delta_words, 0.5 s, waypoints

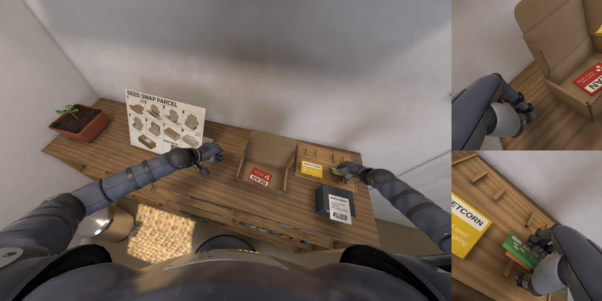R 551 703 326, 2 100 -1, 30 1 95, 42, tips 15 32 124, 21 91 126, 4 88 125, -13 86 122, -28 78 109. L -29 611 360, 29 95 8, -60 25 -76, 0, tips 12 -50 121, 21 -47 124, 5 -53 125, -13 -50 121, -28 -53 109. Base. Head 0 56. Camera 1549, 0 83 56, 100 0 0

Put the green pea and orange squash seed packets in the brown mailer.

R right 0 tipaway 0 close 7t501503498i500496500m500498500r500499500l500509500 Lt508471481i498518489m500512493r500500500l500499500 B500500500
